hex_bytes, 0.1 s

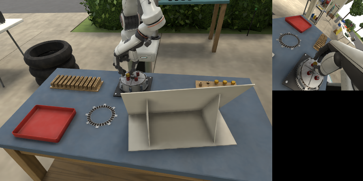R -80 519 783, 0 100 1, -99 -1 14, 20, tips 22 46 177, 34 87 178, 9 87 178, -14 57 93, -30 55 84. Base. Camera 636, -4 64 77, 100 7 0

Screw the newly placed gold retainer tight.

7F37FB7FD7FF805586D9F800800800800800800800800800800800800800800800800800800
